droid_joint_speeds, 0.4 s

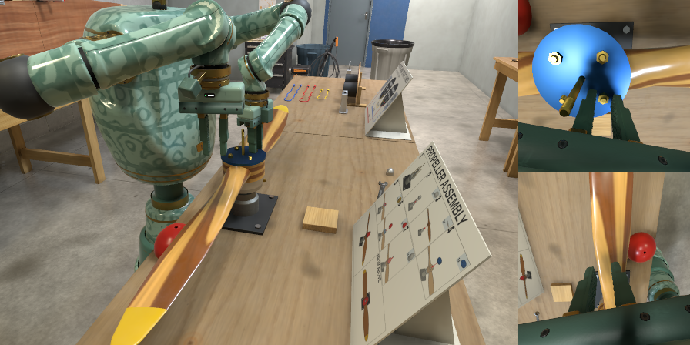R joints 97 68 -77 118 -129 130 73, 388 -320 1168, 0 0 -100, -93 -36 0, 21. L joints 112 3 -112 107 -100 78 -109, 341 -35 1056, 0 0 -100, 8 100 0, 21. Torso joints 410. Base. Camera 726 -871 1433, -37 82 -44, 91 41 0

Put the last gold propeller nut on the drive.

[0.00, 0.00, 0.00, 0.00, 0.00, 0.00, 0.00, 0.81, 0.15, 0.05, 0.12, 0.02, 0.14, 0.13, -0.11, 0.81, 0.000, 0.000, 0.000, 0.000]
